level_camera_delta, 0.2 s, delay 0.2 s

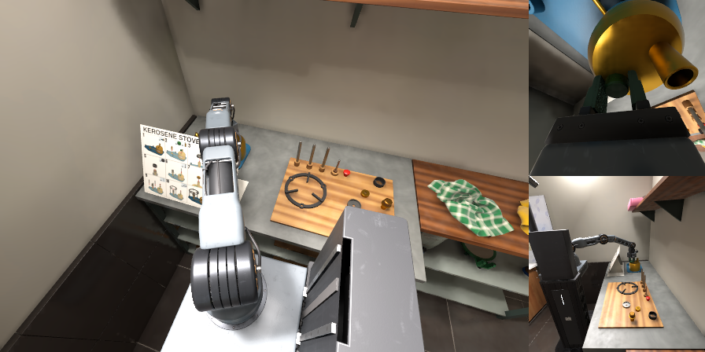R -165 710 745, 0 100 0, 76 0 64, 33. Base. Head -75 52. Camera 835, 0 79 61, 100 0 0

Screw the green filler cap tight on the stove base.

R500500500500515500495 B500500500 E500500
